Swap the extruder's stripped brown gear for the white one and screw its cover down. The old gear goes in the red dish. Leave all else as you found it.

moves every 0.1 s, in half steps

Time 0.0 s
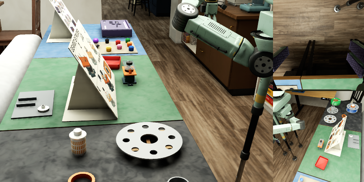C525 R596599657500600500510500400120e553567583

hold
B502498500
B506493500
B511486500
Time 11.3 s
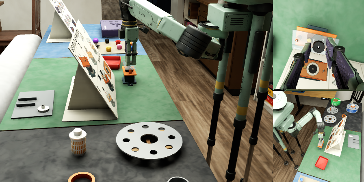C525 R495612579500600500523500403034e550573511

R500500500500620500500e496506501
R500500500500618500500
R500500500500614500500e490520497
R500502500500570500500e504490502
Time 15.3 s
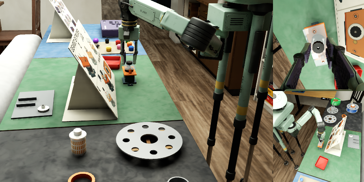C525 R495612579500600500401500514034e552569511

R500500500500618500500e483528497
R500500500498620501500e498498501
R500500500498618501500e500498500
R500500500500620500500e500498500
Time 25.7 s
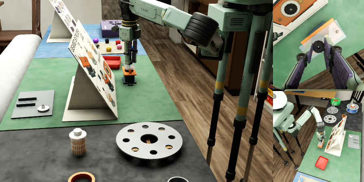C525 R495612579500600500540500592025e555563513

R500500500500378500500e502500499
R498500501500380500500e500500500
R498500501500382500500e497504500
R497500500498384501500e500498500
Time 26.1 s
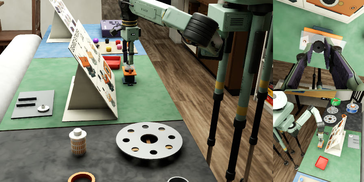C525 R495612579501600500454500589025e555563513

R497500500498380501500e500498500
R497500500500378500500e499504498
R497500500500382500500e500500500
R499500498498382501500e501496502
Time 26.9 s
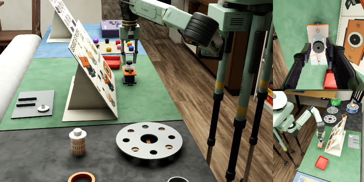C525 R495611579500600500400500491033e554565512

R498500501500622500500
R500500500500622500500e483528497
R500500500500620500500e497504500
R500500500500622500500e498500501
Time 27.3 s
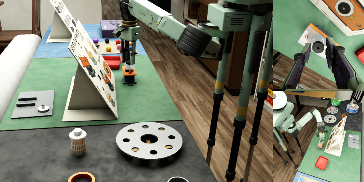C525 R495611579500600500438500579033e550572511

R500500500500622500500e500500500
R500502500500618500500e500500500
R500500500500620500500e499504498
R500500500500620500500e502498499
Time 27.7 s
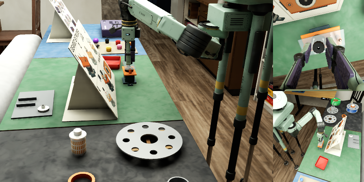C525 R495612579500600500523500597033e550572511

R500500500500620500500e506490501
R500500500500620500500e499504498
R500500500500622500500e499504498
R500500500500620500500e502500499
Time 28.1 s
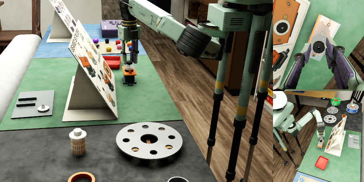C525 R495612579500600500591500542033e550572511

R502500499500618500500e502500499
R500500500500618500500e503496500
R500500500500618500500e500502500
R500500500500618500500e497506500
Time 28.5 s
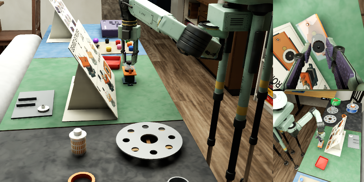C525 R495612579500600500594500466033e550572511

R498500501500618500500e501494502
R500500500500620500500e504490502
R501500502500620500500e498500501
R500500500500622500500e497504500
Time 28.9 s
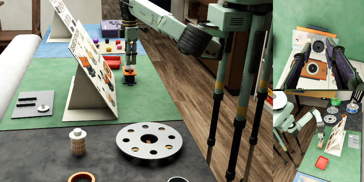C525 R495611579500600500524500403033e550572511

R500500500500622500500e492516499
R500500500500618500500e484528499
R500500500499612498500e492514499
R500500500500568500500
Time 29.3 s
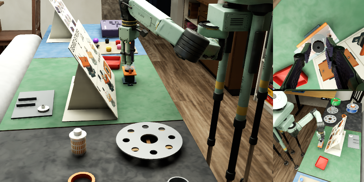C525 R495612579500600500440500420033e548575511

R502500499500526500500
Re503496500
hold
hold
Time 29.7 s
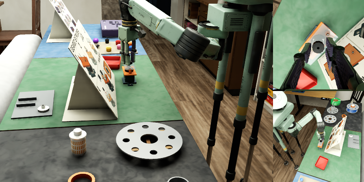C525 R495612579500600500431500427033e549575511

R500500500500496500485
R498500501500484500500
R500500500500446500500
R500500500500404500500
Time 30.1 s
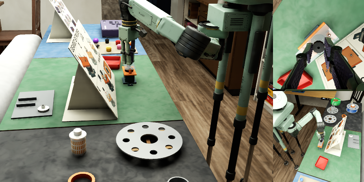C525 R495612579500600500439500420026e550573511

R500500500500386500500e531440509
R500500500500382500500e524454510
R500500500500382500500e512478506
R500500500500382500504e501496502
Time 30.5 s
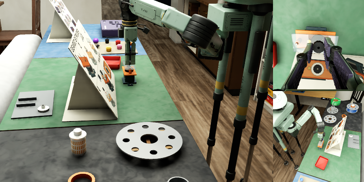C525 R495612579500600500529500404025e554564512

R500498500500380500500e497504500
R500498500500382500500e498500501
R500498500500380500500e501496502
R500498500500380500500e497502500
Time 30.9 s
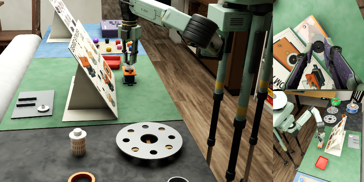C525 R495612579500600500592500462025e555564512

R500498500500380500500e502492503
R500498500500382500500e504492502
R500498500500382500500e498500501
R500500500500380500500e494508499
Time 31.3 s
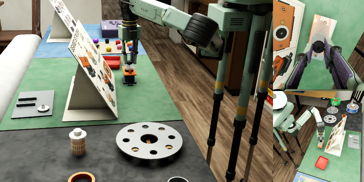C525 R495612579500600500588500548025e555563512

R498500501500380500500e501496502
R498500501500380500500e501496502
R498500501500382500500e500500500
R497500500500380500500e499504498
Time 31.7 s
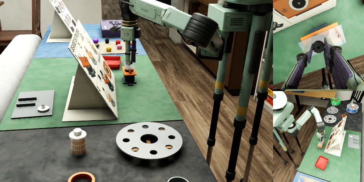C525 R495612579500600500518500598025e555563513

R498500501500382500500e499502498
R498498501500382500500e500500500
R497500500498380501500e503494500
R497500500498378501500e500498500
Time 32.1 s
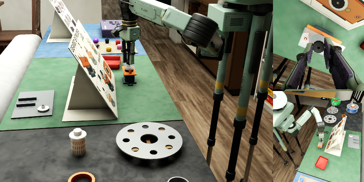C525 R495611579501600500436500576025e555563513

R497500500498380501500e496506498
R497500500500380500500e501498502
R497500500500382500500e504492502
R499500498498398501515
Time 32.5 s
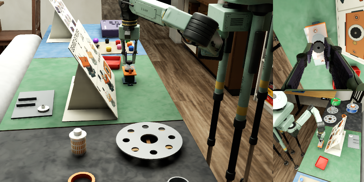C525 R495611579500600500400500509025e555563513

R499500498498478501509e500500500
R499500498500566500500
R497500500502612499500
R500500500500620500500
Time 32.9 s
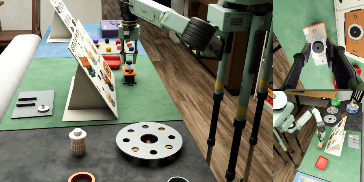C525 R495611579500600500401500513034e552568511

R501500502498620501500e482530496
R501500502498620501500e496504501
R500500500500622500500e498500501
R500502500500622500500e500500500
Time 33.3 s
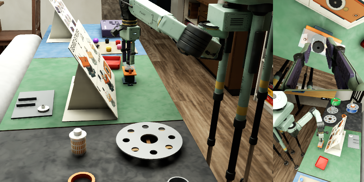C525 R495611579500600500459500591034e550572511

R500502500500618500500e498500501
R500500500500620500500e497504500
R500500500500618500500e500500500
R500500500500620500500e504492502
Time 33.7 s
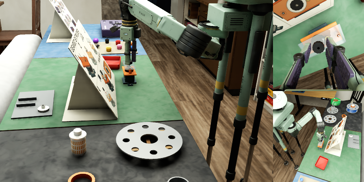C525 R495611579500600500544500590034e550572511

R500500500500618500500e501496502
R500500500500620500500e500498500
R500500500500618500500e499502498
R500500500500622500500e497506500
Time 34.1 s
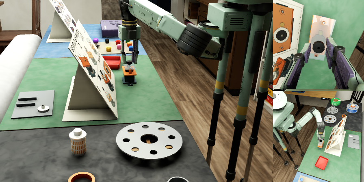C525 R495611579500600500594500533034e550572511

R500500500500620500500e501498502
R500500500500620500500e504492502
R500500500500620500500e497504500
R500500500500622500500e497504500
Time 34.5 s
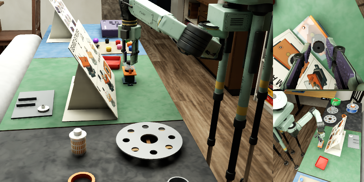C525 R495611579500600500579500439034e550572511

R500500500500620500500e500500500
R500500500500620500500e500500500
R500500500500618500500e503494500
R500500500500618500500e493512500
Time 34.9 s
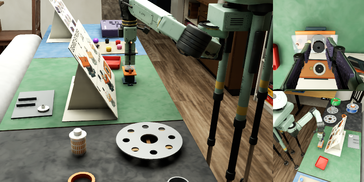C525 R495611579500600500501500400034e550572511

R500500500500620500500e487522499
R499500498500612500500e493516497
R500500500500570500500
R500500500500526500500
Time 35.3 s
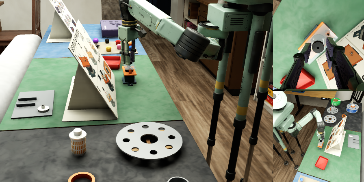C525 R495611579500600500433500426034e548575510

R500500500
hold
hold
hold
R500500500500496500485
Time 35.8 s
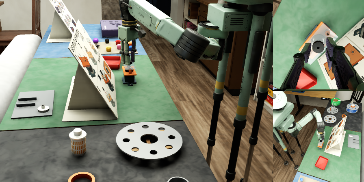C525 R495611579500600500432500427034e548576510

R500500500500484500500
R500500500500446500500
R500500500500406500500e527448507
R499500498500384500500
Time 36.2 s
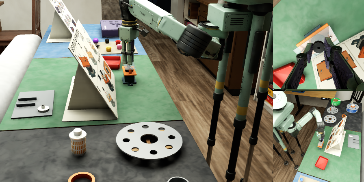C525 R495611579500600500464500407025e551570511

R499500498500378500500
R499500498499382498493e513470508
R500500500499382498500e498498501
R500500500500382500500e497504500
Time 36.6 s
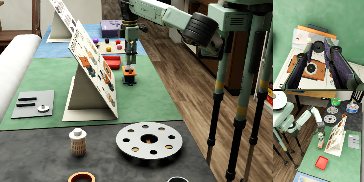C525 R495611579500600500549500413025e555563513

R500500500500380500504e501496502
R500500500500382500500e500500500
R500500500500382500500e497504500
R500500500500380500500e501496502
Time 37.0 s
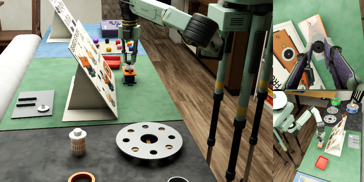C525 R495611579500600500599500484025e555564512

R500500500500382500500e501496502
R500500500500380500500e497504500
R500500500500382500500e498500501
R500500500500382500500e501496502
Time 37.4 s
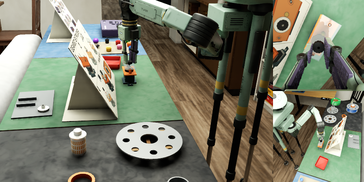C525 R495611579500600500576500565025e555563512

R500500500500378500500e498502501
R500500500500382500500e497504500
R500498500500380500500e497504500
R500498500500378500500e497502500
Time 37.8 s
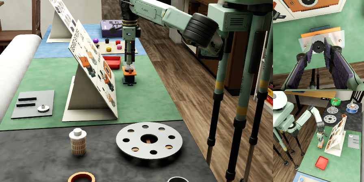C525 R495611579500600500496500600025e555563512

R500498500500382500500e494506499
R498500501500380500500e497502500
R498500501500380500500e501496502
R500498500500380500500e500500500
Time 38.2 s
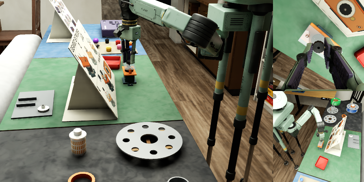C525 R495611579500600500427500568025e554564513

R499498498500382500500e504494502
R500500500500380500500e505490504
R500500500500388500500
R500500500500430500500
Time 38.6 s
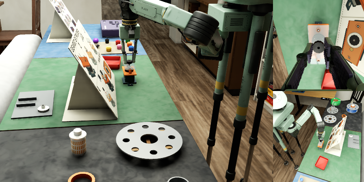C525 R495611579500600500402500478025e556560514

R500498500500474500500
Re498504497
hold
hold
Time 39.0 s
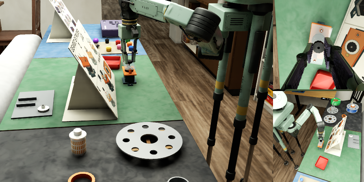C525 R495611579500600500406500467025e557559514

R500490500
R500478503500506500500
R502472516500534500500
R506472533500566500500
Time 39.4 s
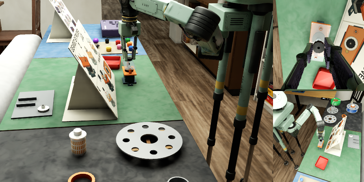C525 R495607580500600500403500477026e556559514

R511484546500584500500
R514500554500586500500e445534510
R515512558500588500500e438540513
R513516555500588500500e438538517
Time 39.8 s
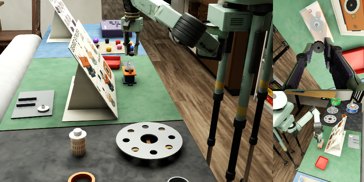C525 R498606591500600500408500540025e544565517

R513520555500590500500e441538521
R511524553502588499500e446534524
R513530552502590499500e460514524
R512534548500588500500e462514523
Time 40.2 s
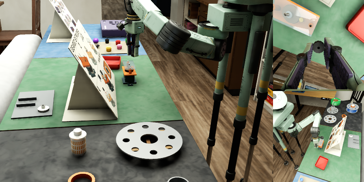C525 R500611603501600500453500588025e533571522

R509538543501588502500e465520520
R508542539502590499500e471516518
R508546531500590500500e472526515
R509550526501588502500e471540514
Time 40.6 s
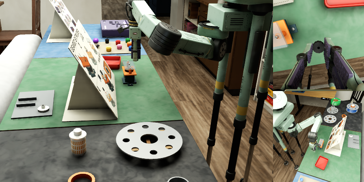C525 R502620611500600500518500598025e526575526

R505550516501578502500e486524505
R501542509502564499500e496512501
R501524504500540500500
R501508502
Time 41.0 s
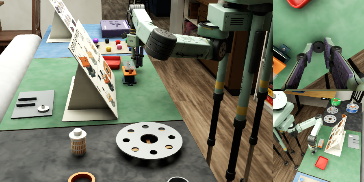C525 R503629614500600500560500580025e523580527

R500500500500502500500
hold
hold
R500510500
